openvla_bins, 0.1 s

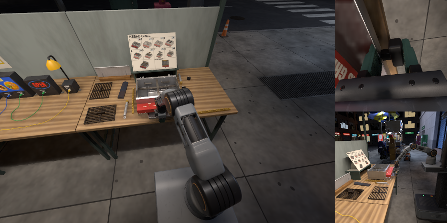R -44 55 958, 0 64 77, 15 76 -63, 38. Base. Head -8 50. Camera 802, 0 -64 -77

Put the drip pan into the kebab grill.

128 127 129 128 128 128 0 128 128 128 128 128
